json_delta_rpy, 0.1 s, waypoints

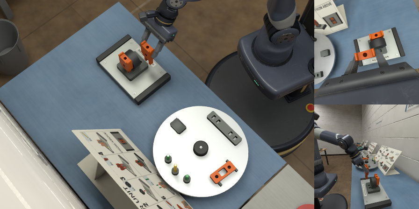R 550 -86 122, 51 15 -84, 27 -96 0, 50. Base. Camera 842 655 1482, -15 -37 -92, -90 44 -2

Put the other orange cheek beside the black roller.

{"arm": {"position": {"x": 10.8, "y": -33.2, "z": -0.3}, "rotation": {"roll": 0.4, "pitch": -0.9, "yaw": -0.1}, "grip": 0.36}, "base": {"forward": -0.1, "left": -0.5, "turn_left": 0.0}}
